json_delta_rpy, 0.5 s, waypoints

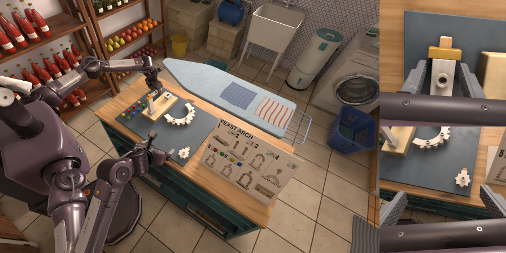R 412 -253 281, 58 41 -71, 57 -82 0, 110. L 696 279 27, 19 6 -98, 31 -95 0, 48. Base. Camera 253 -610 968, 39 44 -81, 80 -60 6

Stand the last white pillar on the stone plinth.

{"right": {"position": {"x": 0.2, "y": 0.0, "z": -0.1}, "rotation": {"roll": -0.1, "pitch": 0.0, "yaw": 0.0}}, "left": {"position": {"x": 0.0, "y": -0.6, "z": 0.6}, "grip": 0.07}, "base": {"forward": 0.0, "left": -0.1, "turn_left": 0.0}}
